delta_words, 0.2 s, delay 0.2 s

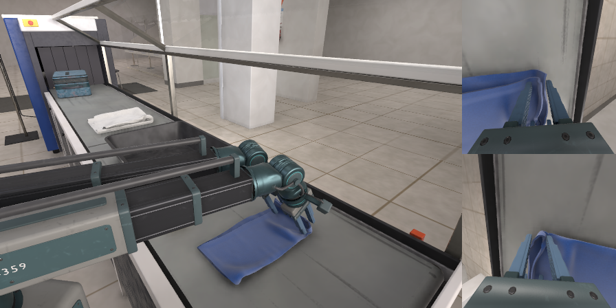R 212 498 587, 38 88 29, -68 48 -55, 30. L 145 497 678, 39 87 29, 68 -49 55, 30. Camera 529, 0 42 91, 100 1 0

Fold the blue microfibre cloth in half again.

R right 0 tipaway 0 L right 2
